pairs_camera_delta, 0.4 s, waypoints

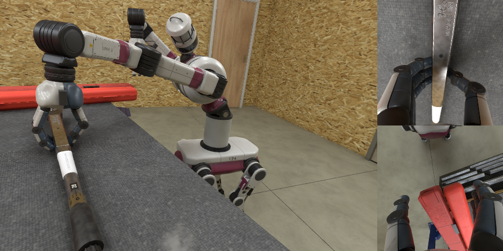R -246 -265 1031, -6 94 35, 32 35 -88, 126, tips 0 -75 145, 23 74 147, 0 74 147, -23 74 147. L -312 36 520, -16 95 28, 81 -3 58, 23, tips 0 21 144, 23 -20 146, 0 -20 147, -23 -20 147. Camera 447, 8 -94 -34

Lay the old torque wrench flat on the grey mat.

R: position x=+0 y=+0 z=+1 rotation rx=+0.1 ry=-0.2 rz=+0.0 | L: rotation rx=+0.1 ry=-0.1 rz=-0.1 grip=+17 thumb thumb_x=+0 thumb_y=+11 thumb_z=+1 index index_x=+0 index_y=-11 index_z=+0 middle middle_x=+0 middle_y=-12 middle_z=+0 ring ring_x=+0 ring_y=-11 ring_z=+0
